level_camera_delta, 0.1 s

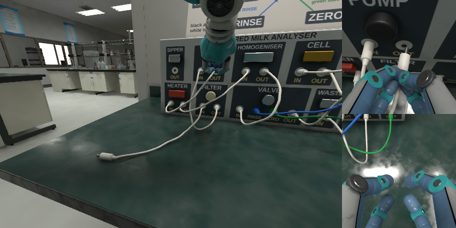R 469 -33 138, 18 82 54, 49 40 -77, 22, tips 0 -18 123, 18 0 123, 0 18 123, -18 0 123. L 131 6 446, 21 58 79, 79 -57 21, 0, tips 0 2 121, 6 0 124, 0 -7 121, -10 0 121. Base. Head 19 19. Camera 193, 0 33 95, 100 0 0

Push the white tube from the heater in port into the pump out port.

R500500500500500500501t500500500i500500500m500500500r500500500 L498501502t500480485i467500470m500527478r526500480
